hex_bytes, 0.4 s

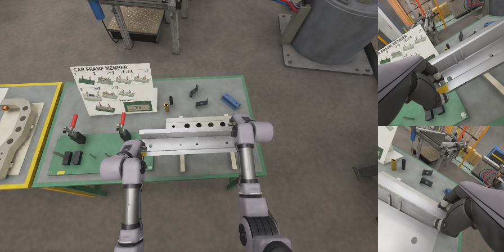R 205 773 360, -14 99 -2, -5 1 100, 8, tips 15 32 124, 21 59 126, 5 51 124, -12 43 55, -28 40 51. L -204 775 240, 14 99 2, 5 1 -100, 15, tips 15 -33 124, 22 -62 125, 5 -63 124, -12 -43 56, -28 -40 51. Base. Head 0 64. Camera 985, 0 90 44, 100 0 0

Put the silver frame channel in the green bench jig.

800800800800800800FFF80080080080080080080081780E800800800800800800800800800800800800FFF8008008008008008008008008008008008008008008007C4D75800800800
